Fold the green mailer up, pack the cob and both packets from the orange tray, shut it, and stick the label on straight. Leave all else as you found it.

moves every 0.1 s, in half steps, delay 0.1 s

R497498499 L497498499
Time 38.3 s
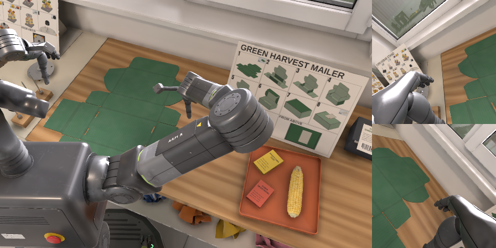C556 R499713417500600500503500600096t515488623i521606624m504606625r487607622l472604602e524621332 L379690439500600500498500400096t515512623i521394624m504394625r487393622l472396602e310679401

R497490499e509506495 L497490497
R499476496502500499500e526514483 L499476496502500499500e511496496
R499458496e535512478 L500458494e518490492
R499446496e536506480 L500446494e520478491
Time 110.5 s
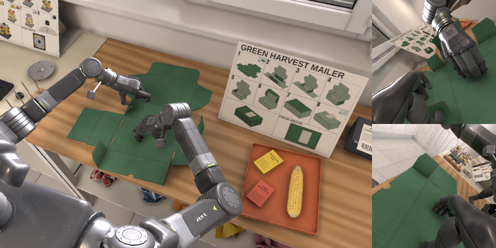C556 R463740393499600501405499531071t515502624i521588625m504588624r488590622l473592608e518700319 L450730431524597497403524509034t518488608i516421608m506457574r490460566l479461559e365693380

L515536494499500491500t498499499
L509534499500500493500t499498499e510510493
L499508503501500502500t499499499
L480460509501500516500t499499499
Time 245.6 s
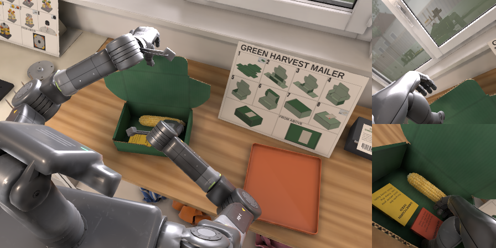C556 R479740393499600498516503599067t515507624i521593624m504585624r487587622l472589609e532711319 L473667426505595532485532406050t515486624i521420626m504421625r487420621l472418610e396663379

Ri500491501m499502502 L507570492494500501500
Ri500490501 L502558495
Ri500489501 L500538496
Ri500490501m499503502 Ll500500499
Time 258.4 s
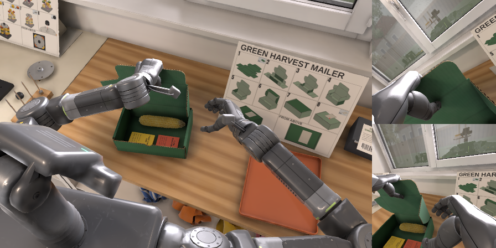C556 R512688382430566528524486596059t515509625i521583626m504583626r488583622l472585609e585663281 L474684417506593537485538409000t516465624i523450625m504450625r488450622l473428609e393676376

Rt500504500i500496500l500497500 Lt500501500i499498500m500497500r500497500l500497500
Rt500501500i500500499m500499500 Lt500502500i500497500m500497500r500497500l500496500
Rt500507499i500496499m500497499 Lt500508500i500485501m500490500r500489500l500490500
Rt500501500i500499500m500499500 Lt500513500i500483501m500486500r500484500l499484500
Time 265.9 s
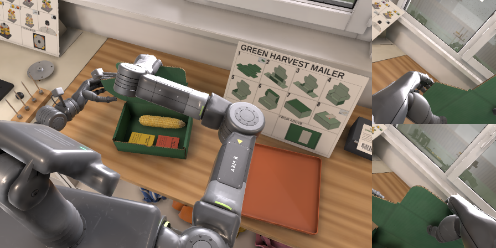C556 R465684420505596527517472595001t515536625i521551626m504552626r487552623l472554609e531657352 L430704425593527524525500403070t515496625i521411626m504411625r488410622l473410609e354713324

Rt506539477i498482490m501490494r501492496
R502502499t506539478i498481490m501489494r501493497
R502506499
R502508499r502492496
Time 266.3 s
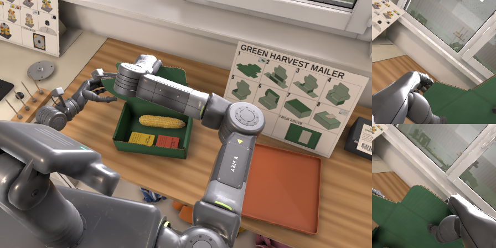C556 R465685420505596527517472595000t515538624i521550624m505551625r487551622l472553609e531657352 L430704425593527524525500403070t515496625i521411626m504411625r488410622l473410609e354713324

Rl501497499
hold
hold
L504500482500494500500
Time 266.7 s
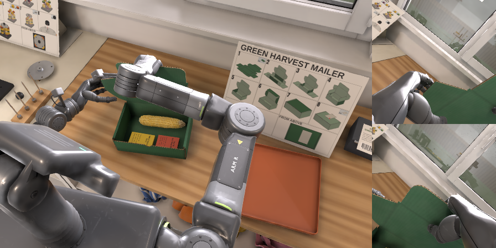C556 R465685420505596528516472595000t515538624i521550624m502550624r487551622l471553609e531657352 L430704424593527524525500403070t515496625i521411626m504411625r488410622l473410609e354713324

L505502463500486500500
L509502459500480500500
L509502466500476500500
L509504466500476500500
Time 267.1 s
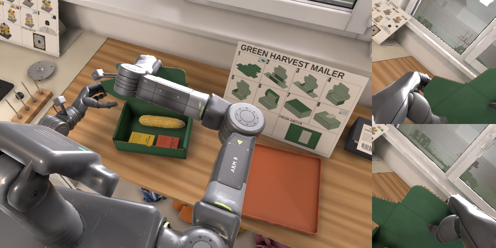C556 R465685420505596527516472595000t515538624i521550624m502550624r487551622l471553609e531657352 L431704418590528534536500407070t515496625i521411626m504411625r488409622l473410609e361720316

L509504461500478500500
L511506458500480500500
L516506453500482500500r500503500e559518436
L523506454500484500500e543510445
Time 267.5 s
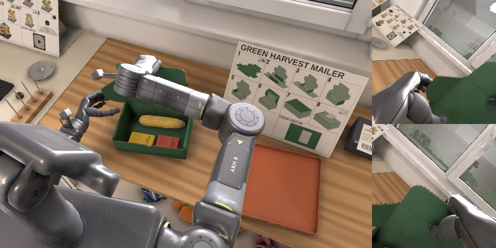C556 R465685420505596527516472595000t515538624i521550624m502550624r487551622l471553609e531657352 L432705412584527547548500413071t515496625i521410626m504409625r488409622l473410609e376727303

L533504455500488500500m499503500e534504454
Rt505538478m503489494l501498499 L545500465r500499500e523502472
L556496472i500503500r500499500e514500492
L564494488m500503500e513502516
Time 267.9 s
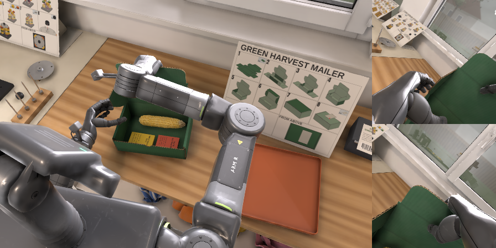C556 R465685419505596527516472595000t515538624i521550624m502550624r487551622l471553609e531657352 L439706402579528554556500417071t515496625i521408625m504410626r488410622l473410609e383728293

L567492502i500504500e515504537
L566492517i500504500m501500500e511502555
L560494527m500499500e506500565
L548496533i500504500e501496565
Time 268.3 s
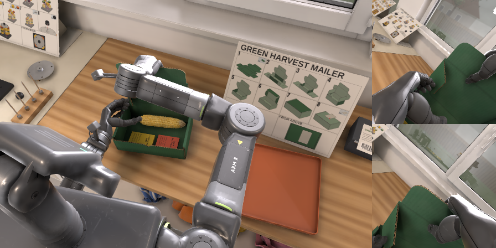C556 R465685420505596527517472595000t515539623i520550624m502550624r487551622l471552609e531657352 L452705403580527554556500417069t515496625i521410625m504412626r488410622l473410609e387729299

Rt505537479m503488494l500499500 L536496533m500499500e498494560
L522496529e495494550
L509498518e488494533
Rm497491496 L481502481i501499501e466496491
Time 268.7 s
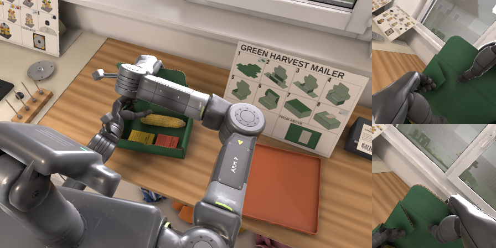C556 R466685420505596528517472594000t515539623i521550625m508550625r487550621l472552609e531657352 L459704409580527554556500417068t515496625i521414625m504411626r488410622l473410609e387728311

L453506446500504500500i501498501
L426508438500512500500i501497500
Rm499489494l500498500 L410506451500522500500i500497500
L403502468500528500500e329426485
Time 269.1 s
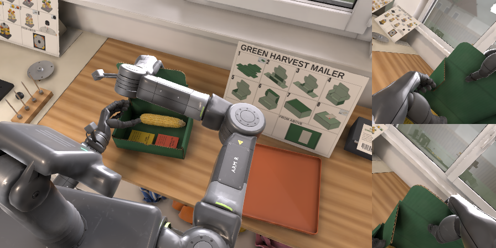C556 R465685420505596528517472595000t515539623i521550625m505550625r487550622l471552609e531657352 L447706400583528549551500414069t515496625i522412626m504411626r488410622l473410609e374726305

Rm502489493 L403498480501530502500i500499500e324398497
Rm504488492l501498499 L421492493501532506500
L437484502501532511500
Rm499490494 L450476509502530517500
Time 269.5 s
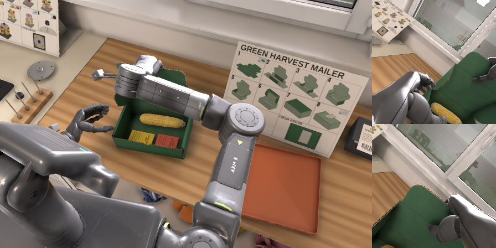C556 R465685420505596528517472594000t515539623i520550625m506550625r487550621l471551609e531657352 L431706396590529533534501406070t515496625i521410626m504411625r488410622l473410609e340707305

Rm502489493 L457468509503528523500
L468460508504526525500
Rm499490494 L477454508504524528500
L483454507504522529500
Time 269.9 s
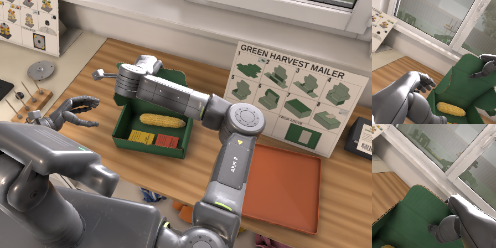C556 R466685420505596528517472595000t515539623i521550624m508550625r487550621l471551609e531657352 L421700397590542515513507401070t515496625i521410626m504411625r488410622l473410609e321677317

L486452508505518531500
Rr502492496l502498500 L489450506508516532500
L496452502507514530500
L502468499503510519500
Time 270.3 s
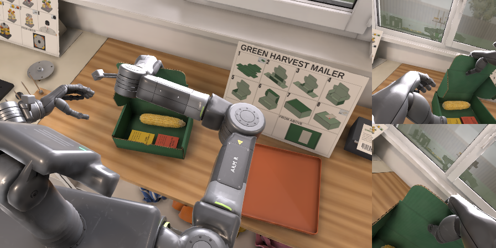C556 R465685420505596528517472595000t515539623i520550625m506550625r487550621l471551609e531657352 L418691399580560505497513401070t515496625i521410626m504411625r488410622l473410609e318656324

hold
hold
Ri499481490m499489494l502497499
hold
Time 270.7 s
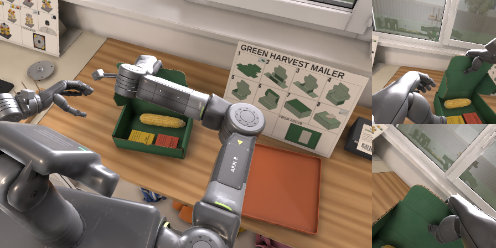C556 R465685420505596528517472595000t515539623i520550625m506550625r487550621l472551609e531657352 L417687398575566503492514401070t515496625i521410626m504411625r488410622l473410609e318655325

hold
hold
L503500501
hold
hold
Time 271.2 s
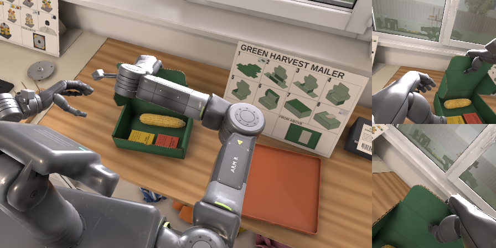C556 R465685420505596528517472595000t514539623i520550624m504550625r487550621l472551609e531657352 L417687399575566503492514401070t515496625i521410626m504411625r488410622l473410609e318655325

hold
L503502501503510514500t500496500i500504500m500506500r500505500l500505500
L504506503508518527500t500490500i500510500m500511500r500511500l500510500
L504508503510522531500t500489500i500511500m500512500r500512500l500509500
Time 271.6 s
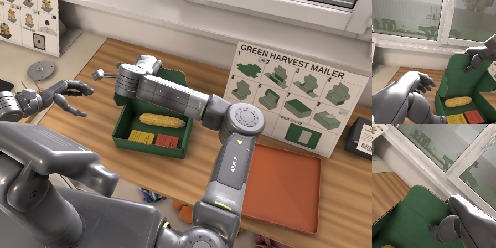C556 R465685420505596528517472595000t514539623i520550624m504550625r487550621l472550609e531657352 L417688399573569502489514402068t515495625i521411626m504412626r488411622l473412610e318656325

L504510503510522531500t500490500i500511500m500512500r500512500l500505498
L505510504510522531500t500490500i500512500m500505500r500510500l499507499
L506510506510522531500t500491500i500506500m500506500r500505500l500504500
L506512506512524530500t500497500i500505500r500504500l500505500
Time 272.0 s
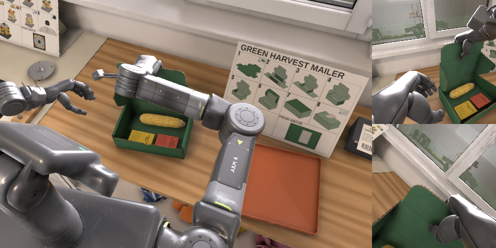C556 R465685420505596528517472595000t514539623i520550624m504550625r487550621l472550609e531657352 L417691400555583497470517406041t515482625i521426626m504427626r488427622l473423609e321660330

L507512508511524528500m500501500
L507514508512526527500t500495499i499505499m500502499
L506516511512526526500t500497500i500501500m500501500
L507516512512528526500i500499500
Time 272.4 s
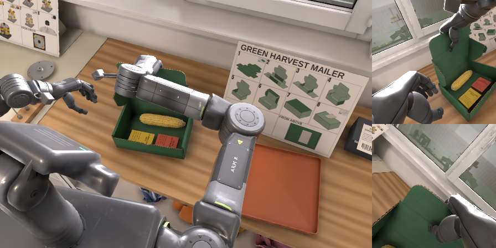C556 R465685420505596528517472595000t514539623i520550624m504550625r487550621l472550609e531657352 L417694402534594497447517417030t515476624i521432625m504430625r488430622l473428609e325665337

Rt506537480i499482491r501493496l501496498 L509516513512528523500
L509518513511532521500
L509520516510532519500
L507520521511534517500
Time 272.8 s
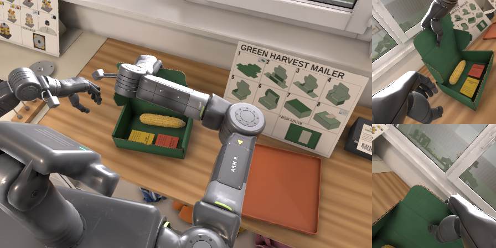C556 R465685420505596527517472595000t515538624i522550625m504550625r487550621l471550609e531657352 L418699405518598500428513432030t515475625i521431626m504430626r488431622l473428609e330669343

L508522523510534515500
L507524526508536511500
L510524531507538508500
L511522542505538502500
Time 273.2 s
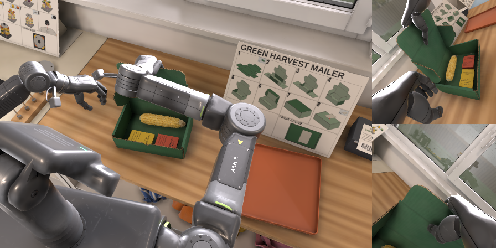C556 R465685420505596527516472595000t515538624i522550625m504550625r487550621l471550609e532657352 L420704410509600503412509453030t515475625i521431626m504430626r488431622l473428609e335672349

L514518556504538495500
L517516566502538492500
Rl503497499 L521516573503536489500
L523516576504536486500
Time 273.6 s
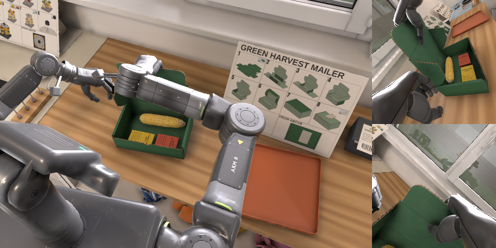C556 R465685420505596527516472595000t515538624i522550625m504550625r487550621l471550609e532657352 L423708423514599501403514480030t515475625i521431626m504430626r488431622l473428609e346677357

L525518575504536486500
L528522564503530489500
L531524554502524492500
L534530538502520492500
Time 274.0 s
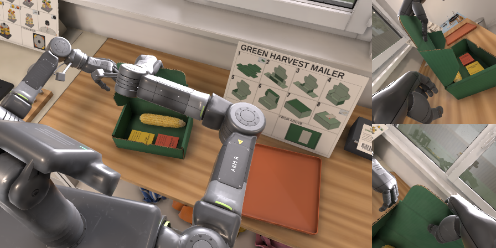C556 R465685420505596527517472595000t515538624i522550625m504550625r487550621l472550609e531657352 L430713437523597498403523503030t515475625i521431626m504430626r488431622l473428609e366678369

L554546512502512495500
L571562489
L585562477
L585546477
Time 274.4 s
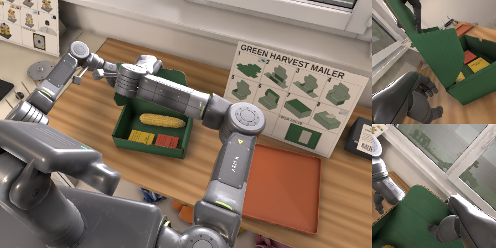C556 R465685420505596527517472595000t515538624i522550625m504550625r487550621l472550609e531657352 L440722439526596496404527510030t515475625i521431626m504430626r488431622l473428609e382678374

L576532477
L564520475
L546508475e502512495
L529502478
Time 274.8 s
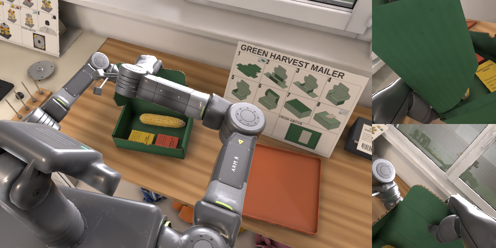C556 R465685420505596527517472595000t515538624i522550625m504550625r487550621l472550609e531657352 L456730434526597497404526510030t515475625i521431626m504430626r488431622l473428609e389684372

L512500484
hold
Lt501500500
hold
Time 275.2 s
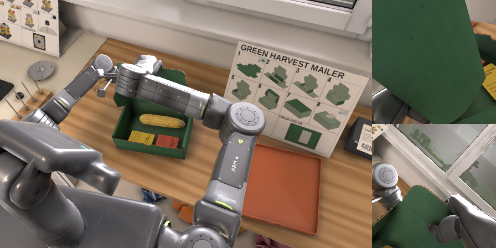C556 R465685420505596527516472595000t515538624i522550624m504550625r487550621l472550609e531657352 L460730432526596496404526510030t514475625i521431626m504430626r488431622l473428609e388685372

Rt503528488i498488495m501492496r502495498l501497499
R501504502500506500500t501508498i499496499m500498499r500499499l500499500
R503502505502510499500t500499500i500501500m500501500r500501500l500501500
R503498505512508498500i501502500m500502500r499501500l500502500
R501494502523504497500t500500499i501503500m500502500r500502500l500502500 Lt502500499
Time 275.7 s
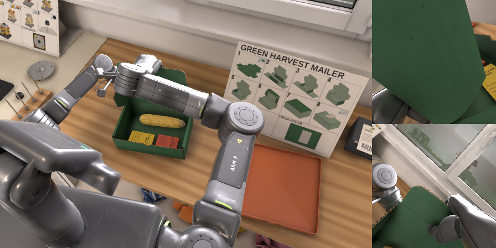C556 R465685420505596527519472594000t514536624i521550625m503550625r487551621l471551610e530657352 L460730431526596496404527511030t514476625i521431626m504430626r488431622l473428609e388685372

R501492497528502496500t501500499i501503500m500503500r500503500
R501490497527500495500t501497499i500507500m500508500r500509500l500506500
R501492497527500495500t501497499i500509500m500510500r500509500l501512500
R500496496525500496500r501508500l501511500e504504498
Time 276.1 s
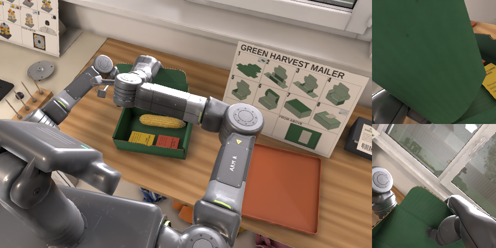C556 R466684421509591541519459589007t514530625i522553625m503553625r487553621l471553610e531659352 L460730431526596496404526510030t516476624i521431626m504430626r488431622l473428609e387685371

R499498494525500496500i499504501l501508499 Lt500500501
R499500494525502496500t502504500i499502501l502506498 Lt499500501
R501502493527502495500t501509499i499500500m501499500r500496500l500500499
R500504491527500495500t502514498i500497499m501498500r500495500l500501500 Lt499500500
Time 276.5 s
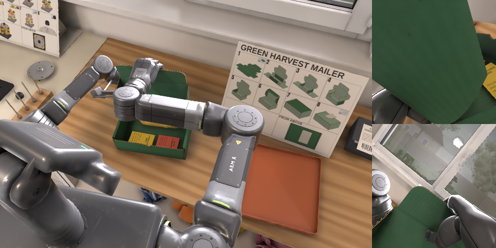C556 R466683421513581558517441579022t514524624i521562625m503562625r488563621l473567609e532660352 L460730431526597497404526510030t516476624i521431626m504430626r488431622l473428609e387685371

R501506493529500496500t502517496i500495498m501497499l499501501
R500506496531502495500t501510498i500498500m500499500l500501501e493514499
R500506496536502494500
R499504494538500495500
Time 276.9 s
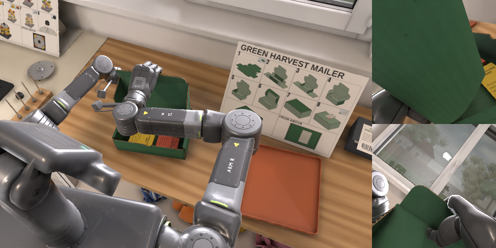C556 R465683420516568572514426566014t515530624i521558624m504560624r488558621l472569609e531663351 L460730431526597497404526510030t515476624i521431626m504430626r488431622l473428609e387685371

R500506491540500494500e488518499
R501506493539502493500e484520500
R499504494541502492500i500501500e484534495
R500504496542502493500t501504499e486548491
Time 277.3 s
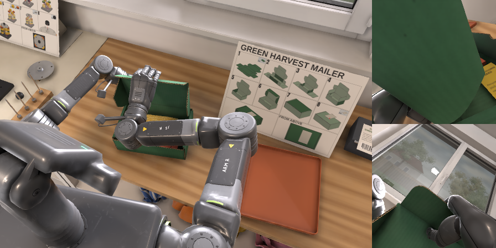C556 R465684419518548586510413547014t514530624i521559625m504560625r488558621l472569609e530666351 L460730431526597497404526510030t515476624i521431626m504430626r488431622l473428609e388685371

R500504496540502494500m500501500r500505500e487550489
R502504495540502494500t501504500i500501500e486550487
R502504495542500493500e485548485
R502506495542500493500t501506499e483548484 Lt501500500
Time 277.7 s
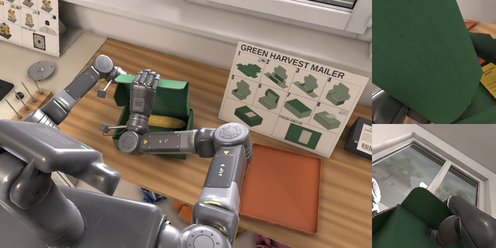C556 R465683419521519596504402519016t514530624i521560625m504561625r488561621l472569609e527676349 L460730431526597496404526510030t515476624i521431626m504430626r488431622l473428609e388685371

R501506497540502494500t501505499e478546485
R501506497537502494500e476540486
R502504499525500496500t501502500
Rt501501500m500499500r500498501
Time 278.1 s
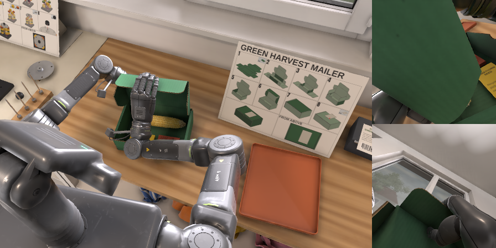C556 R464684418521495598499400495014t514532624i521561625m504561625r488563621l473569609e524684346 L460730431526597496404526510030t515476624i521431626m504430626r488431622l473428609e388685371

Rt501500500r500493500
hold
R503498501496502502500t501499500i500501500m500501500r500496500
R504496503484502504500t501492501i500508501m500508501r499508502l500505501e511510492
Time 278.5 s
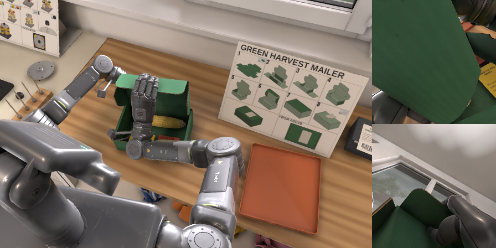C556 R464684418520488597497401488013t514532624i521561625m504560625r488557621l473569609e523685345 L460730431526597496404526510030t515476624i521431626m504430626r488431622l473428609e388685371

R505492504472502506500t501480501i500520501m500521501r500519502l499515501e522516486
R505492504465502507500t501473500i500526500m500524500r500530500l498520499
R505492504464500508500t500477499l500513499
R503492505464500508500t500488499m500510499r500514498l501506499
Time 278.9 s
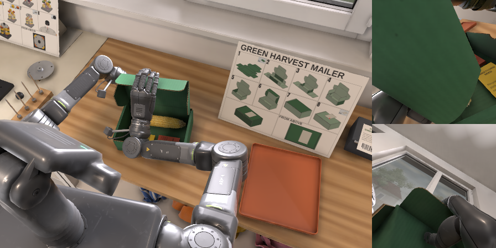C556 R465683418522506597501400506049t515515625i521579626m504579626r487575623l471584610e527687344 L460730431526597496404526510030t515476624i521431626m504430626r488431622l473428609e388685371

R503490505464500508500t500496500l503503499 Lt500499500
R503490505464500508500l502504498e509484504
R503488505464500508500r500501500
R502478504464500508500
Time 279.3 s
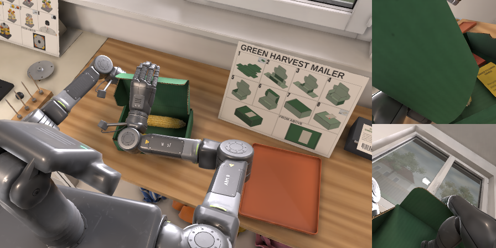C556 R465683419521533592507406533070t515504624i521589625m504589625r487589622l473593608e529685344 L460730431526597496404526510030t515475624i521431626m504430626r488431622l473428609e387685371

R500468500463498506500l500502499
R501458497464498508500l499502499e501460520
R503450496464500508500l499501500e499450523 Lt500501500
R505440493463500506500e493450522
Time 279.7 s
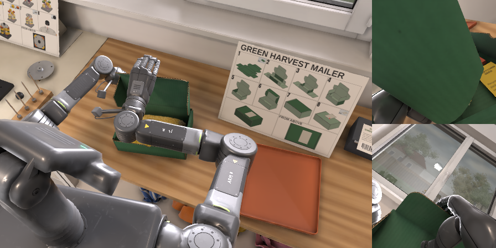C556 R465678420517558580512419557070t515504624i521589625m504589625r487590622l474591608e530680346 L460730431526597497404526510029t515475624i521431626m504430626r488431622l473428609e387685371

R509436486463500506500l499501500e492454518
R516436475464500508500e495456516
R521436475464500508500
R522442504465500507500
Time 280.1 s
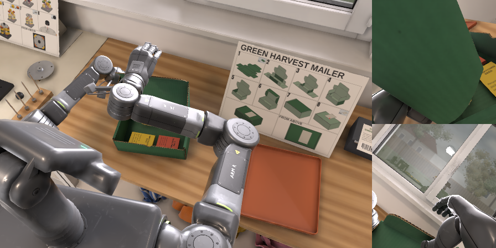C556 R467667416513578561517438576070t515504624i521589625m504589625r487590622l473592608e529670350 L460730431526596497404526510030t515476624i521431626m504430626r488431622l473428609e387685371

R519452535471500504500
R515490549481500503500
R510518540489500501500
R507520521
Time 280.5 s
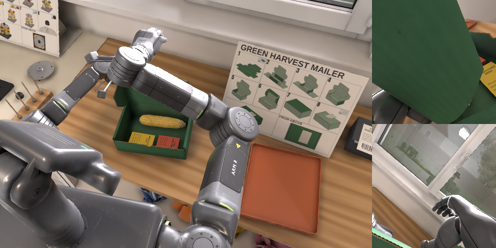C556 R470658419510589544519455587070t515504624i521589625m504589625r487590622l473591608e527662353 L460730431526597497404526510030t515476624i521431626m504430626r488431622l473428609e387685371

hold
hold
hold
hold
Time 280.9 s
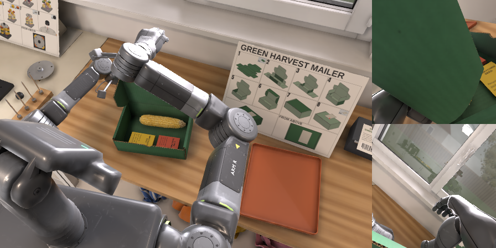C556 R471662424509591541519458589070t515504624i521589625m504589625r487590622l473591608e527663353 L460730431526596497404526510030t515476624i521431626m504430626r488431622l473428609e387685371

hold
R503498496
R504496495
hold
hold
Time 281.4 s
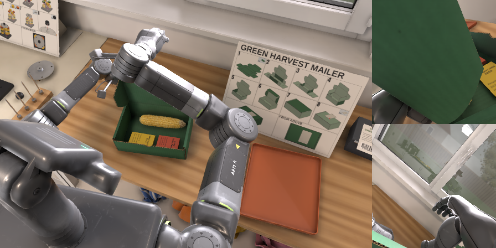C556 R471662423509591541519458588070t515504624i521589625m504589625r487590622l473591608e527663352 L460730431526596497404526510030t515476624i521431626m504430626r488431622l473428609e387685371

R499500494t500501500i500499500m500499500
R495514473498496501500t500505500i500494500m500495500r500495500l500495501
R491528450496490502500e515522490
R492528443t500505500i500495500m500495500r500495500l500495500e518522488
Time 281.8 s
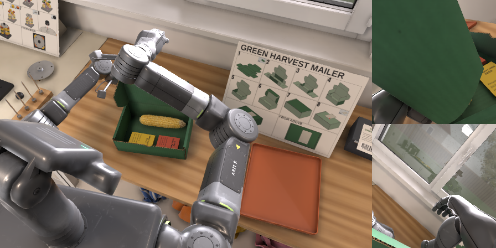C556 R471663421509591541518458589067t515505624i521587625m504588625r487589622l473590609e527665352 L460730431526596497404526510030t515476624i521431626m504430626r488431622l473428609e387685371

R496522450t500503500m500499500r500497500
R494528451t500512499i500493500m500497500 L499498489500496500500
R490536448t501520497i500489499m500494499 L496498484500492500500
R489542447t499498500i500501500m500499500 L494498485
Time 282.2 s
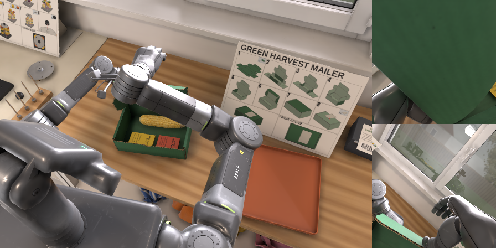C556 R469669411507591541516459590054t516513624i521581625m504583625r487583622l473585609e530669350 L460730431526596497404526509030t515476624i521431626m504430626r488431622l473428609e386686371

R491544450497500499500t499489501 L496496488
R496548459t499483502 L500496491
R496550468t499488500e507528487 L501498493
R499554478t499491500i500501500e510526485
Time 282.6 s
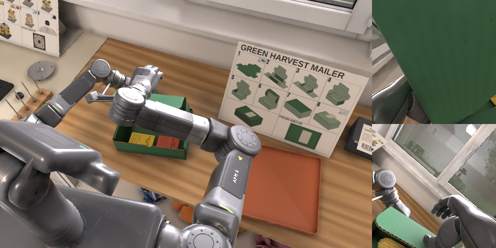C556 R467677402507591540516459590051t515516624i521581625m504582625r487583622l473585609e531676347 L459730429526596498404526507030t515476624i521431626m504430626r488431622l473428609e382687369

R503554485
R503552494t499498500
R504552500498500501500t499502500
R504556500496500500500t499505500
